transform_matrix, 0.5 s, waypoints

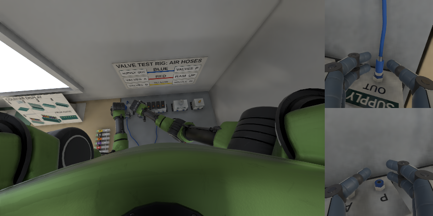R 381 137 893, -1 24 -97, -1 97 24, 26, tips 0 -22 145, 12 21 147, -12 21 146. L 379 289 896, 0 -24 -97, -1 97 -24, 26, tips 0 22 145, 12 -21 146, -12 -21 146. Base. Head -5 69. Camera 89 -3 1819, 36 -3 -93, -8 -100 0
right matrix: -1.000 -0.012 -0.006 0.381 -0.013 0.971 0.239 0.137 0.003 0.239 -0.971 0.893; gripper: 0.026; thumb: 0.000 -0.022 0.145; index: 0.012 0.021 0.147; middle: -0.012 0.021 0.146
left matrix: -1.000 -0.010 -0.002 0.379 -0.010 0.971 -0.239 0.289 0.005 -0.239 -0.971 0.896; gripper: 0.026; thumb: 0.000 0.022 0.145; index: 0.012 -0.021 0.146; middle: -0.012 -0.021 0.146
base: 0.000 0.000 0.000
head: -0.080 1.201

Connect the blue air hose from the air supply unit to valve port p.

right matrix: -1.000 -0.012 -0.006 0.374 -0.013 0.971 0.239 0.115 0.003 0.239 -0.971 0.917; gripper: 0.030; thumb: 0.000 -0.024 0.145; index: 0.012 0.023 0.147; middle: -0.012 0.023 0.146
left matrix: -1.000 -0.010 -0.001 0.375 -0.010 0.971 -0.237 0.292 0.003 -0.237 -0.971 0.914; gripper: 0.029; thumb: 0.000 0.024 0.146; index: 0.012 -0.023 0.146; middle: -0.012 -0.022 0.146
base: 0.001 0.000 0.000
